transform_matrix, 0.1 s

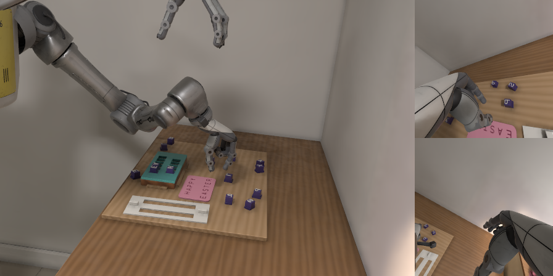R 630 5 1322, 0 0 -100, 100 0 0, 104, tips 9 -10 133, 25 112 135, 7 113 135, -11 113 131. L 666 245 947, -1 0 -100, -73 -68 1, 14, tips 15 -29 134, 16 -72 135, 7 -47 80, -11 -43 71. Base. Camera 901 -885 1431, -22 92 -33, 96 27 9
right matrix: 0.000 1.000 -0.002 0.630 1.000 0.000 -0.002 0.005 -0.002 -0.002 -1.000 1.322; gripper: 0.104; thumb: 0.009 -0.010 0.133; index: 0.025 0.112 0.135; middle: 0.007 0.113 0.135; ring: -0.011 0.113 0.131
left matrix: 0.685 -0.729 -0.012 0.666 -0.729 -0.685 0.002 0.245 -0.010 0.008 -1.000 0.947; gripper: 0.014; thumb: 0.015 -0.029 0.134; index: 0.016 -0.072 0.135; middle: 0.007 -0.047 0.080; ring: -0.011 -0.043 0.071
base: 0.000 0.000 0.000

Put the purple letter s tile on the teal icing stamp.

right matrix: 0.000 1.000 -0.001 0.630 1.000 0.000 -0.001 0.006 -0.001 -0.001 -1.000 1.321
left matrix: 0.748 -0.663 -0.001 0.701 -0.663 -0.748 0.001 0.234 -0.002 0.000 -1.000 0.943; middle: 0.007 -0.047 0.079
